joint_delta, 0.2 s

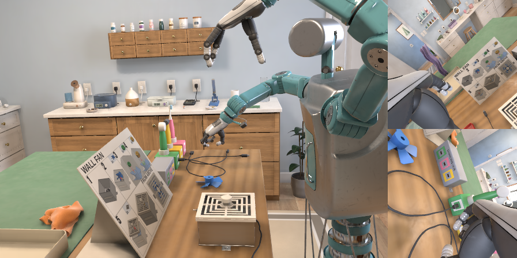R joints 107 76 -111 121 47 -51 31, 513 -359 80, 14 -31 -94, 91 42 0, 19, tips 17 23 106, 17 71 108, 7 43 74. L joints 23 128 32 93 124 -90 21, 375 377 516, 0 0 -100, -100 0 0, 96, tips 15 12 123, 21 -106 124, 4 -106 125. Torso joints 240. Base. Camera 348 1265 580, 14 -96 -25, -99 -14 -5

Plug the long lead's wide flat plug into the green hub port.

R481491519540438367678499t500500500i500500500m500500500 B500500500
